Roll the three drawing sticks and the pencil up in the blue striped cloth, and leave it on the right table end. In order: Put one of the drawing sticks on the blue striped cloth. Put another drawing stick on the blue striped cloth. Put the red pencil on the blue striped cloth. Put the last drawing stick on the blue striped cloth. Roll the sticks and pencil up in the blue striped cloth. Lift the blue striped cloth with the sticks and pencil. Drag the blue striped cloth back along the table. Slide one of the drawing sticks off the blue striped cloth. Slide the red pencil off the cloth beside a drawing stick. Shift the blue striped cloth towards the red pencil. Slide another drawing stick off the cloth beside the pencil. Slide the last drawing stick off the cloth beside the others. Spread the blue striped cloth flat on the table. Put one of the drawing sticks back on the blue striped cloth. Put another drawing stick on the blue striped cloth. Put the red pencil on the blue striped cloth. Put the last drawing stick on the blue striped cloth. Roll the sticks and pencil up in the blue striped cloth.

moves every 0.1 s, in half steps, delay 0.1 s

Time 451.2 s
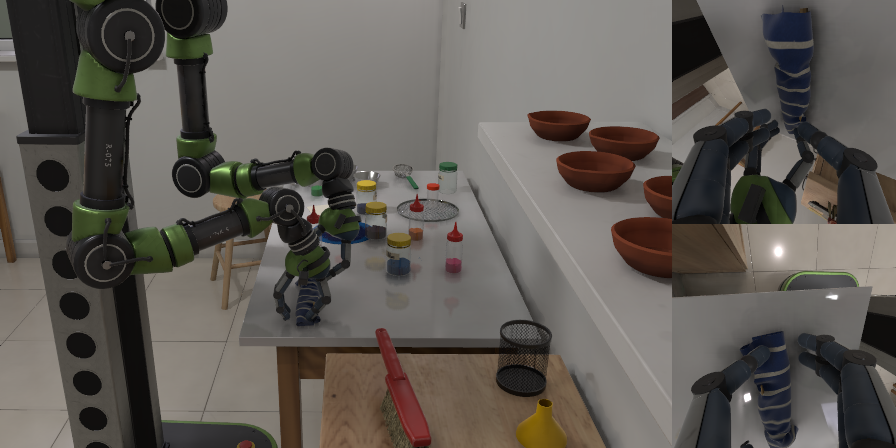C522 R478671569481598500402481499031t500476646i512523647m488523647e395619529 L486659592455579459589540480030t500524645i512477647m488477647e416621649

L495496522512496490500
L493496526514496489500
Rt500497500 L493496529514496489500
L493496529514496486500
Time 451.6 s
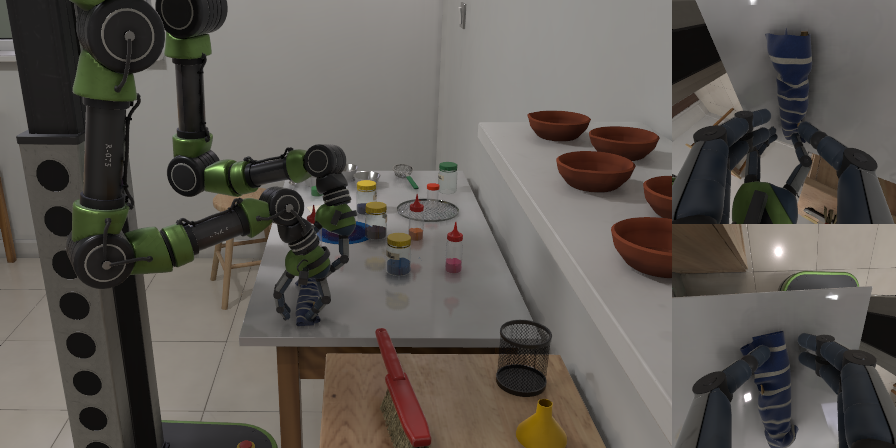C522 R478671569481598500402481499031t500476646i512523647m488523647e395619529 L486659596461585463592536485030t500524645i512477647m488477647e413621651

L496496529514494486500
Rt500497500 L496496529516494485500
L494496528516494485500
L492496528517496486500
